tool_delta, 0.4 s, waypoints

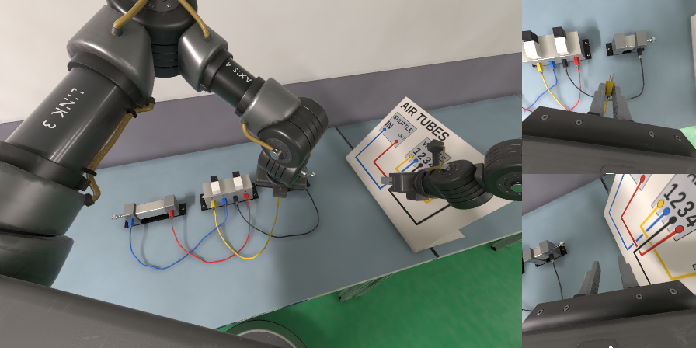R 379 494 398, -4 75 66, 100 0 6, 32. L 50 475 359, 4 92 40, 99 1 -11, 14. Base. Head 12 50. Camera 671, 0 76 65, 100 0 0

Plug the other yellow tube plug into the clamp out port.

R500500500 L517587562503506492486 B500500500 E500500
